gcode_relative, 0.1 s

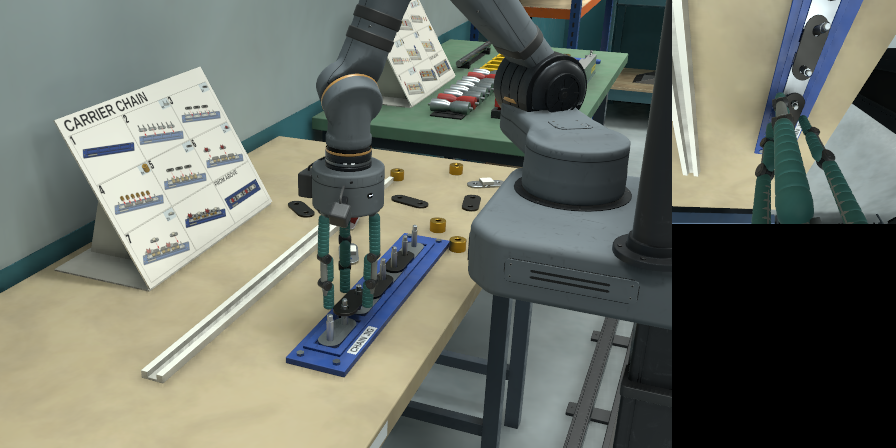R 348 96 900, 0 0 -100, -51 -86 0, 48. Base. Camera -92 1107 1471, 38 -84 -39, -91 -41 0

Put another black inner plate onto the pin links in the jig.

G91 G1 X0.1 Y0.1 Z-6.0 A0.0 B0.0 C0.0 S39.8
